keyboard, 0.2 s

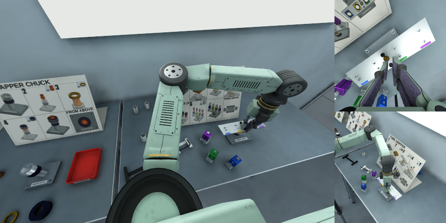R 382 451 306, 0 100 0, 92 0 -39, 11. Base. Head -12 48. Camera 544, 0 74 67, 100 0 0

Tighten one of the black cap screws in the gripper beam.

> x11
